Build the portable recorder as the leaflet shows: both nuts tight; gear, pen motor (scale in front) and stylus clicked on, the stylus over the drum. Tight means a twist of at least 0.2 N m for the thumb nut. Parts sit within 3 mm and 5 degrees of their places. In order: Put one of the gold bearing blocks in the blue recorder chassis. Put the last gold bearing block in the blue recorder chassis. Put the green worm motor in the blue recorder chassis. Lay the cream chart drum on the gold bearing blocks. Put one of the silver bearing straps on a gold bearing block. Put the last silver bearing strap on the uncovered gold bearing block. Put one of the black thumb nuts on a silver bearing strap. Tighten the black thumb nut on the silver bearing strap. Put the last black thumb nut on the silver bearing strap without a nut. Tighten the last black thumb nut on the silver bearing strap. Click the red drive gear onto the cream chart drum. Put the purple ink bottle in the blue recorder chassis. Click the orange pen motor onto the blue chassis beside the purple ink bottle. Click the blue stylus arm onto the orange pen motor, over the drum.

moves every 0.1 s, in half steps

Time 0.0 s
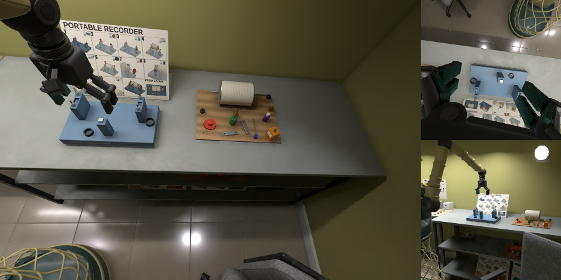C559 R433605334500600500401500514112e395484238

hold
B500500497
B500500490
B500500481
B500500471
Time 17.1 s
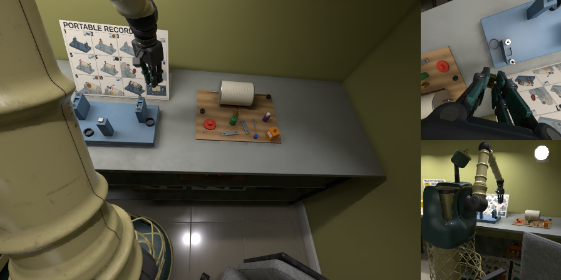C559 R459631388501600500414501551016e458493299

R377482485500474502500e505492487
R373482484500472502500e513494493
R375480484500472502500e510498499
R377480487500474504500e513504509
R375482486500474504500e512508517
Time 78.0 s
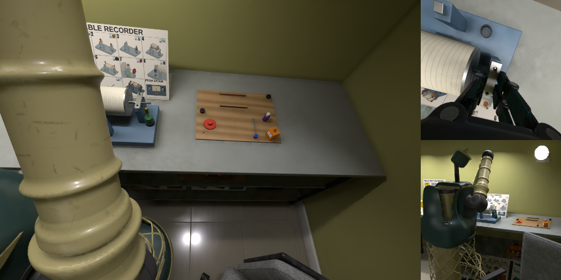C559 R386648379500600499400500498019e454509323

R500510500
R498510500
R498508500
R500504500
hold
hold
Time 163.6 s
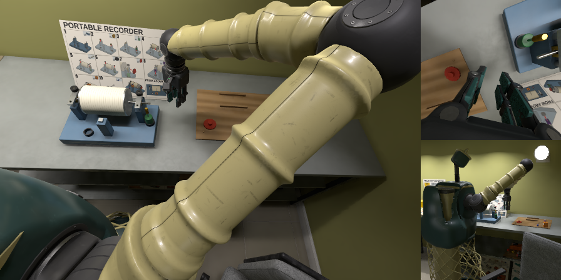C559 R483650383499600500418499557031e552532305

R616550488500476498500e571548457
R614550490500478498500e565548457
R608548492500478498500e559546456
R598542490500480498500e551542459
R573534492500486498500
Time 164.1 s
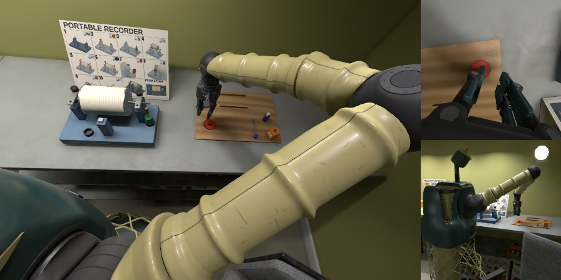C559 R515664380499600500407499538031e570545293

R549524495500490498500
R526516499500494498500
R508506499
R500502500
hold
hold
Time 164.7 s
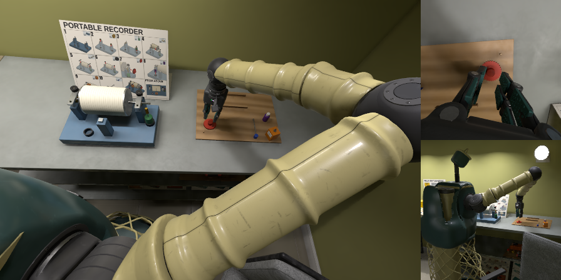C559 R520667380500600500406500534031e573548290

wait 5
R498498500
hold
hold
R500504500500500500507
R500514500
R500532498e505516511
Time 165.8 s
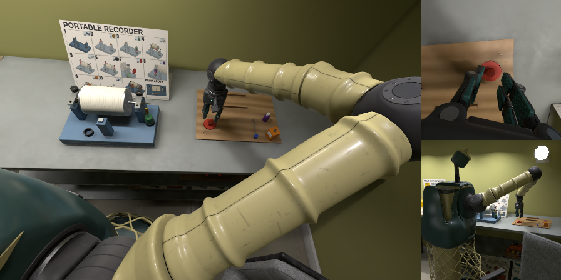C559 R520668380500600500406500534038e573548291

R498548498e504524519
R500550498
R500542498
R498524498
R498510498
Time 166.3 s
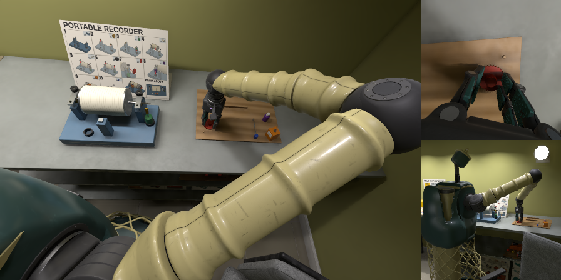C559 R520679379500600500406500534038e573553295

hold
hold
R498500500
hold
R498500500500500500462
hold
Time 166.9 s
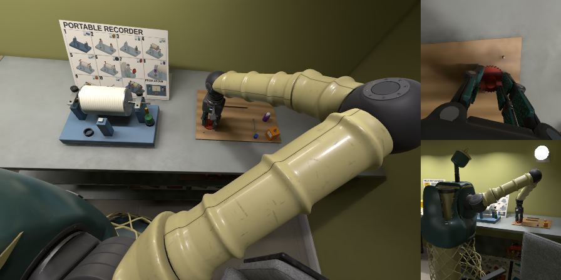C559 R520680379500600500406500534037e573553296

hold
hold
hold
hold
R500494500
R498488502500498502500
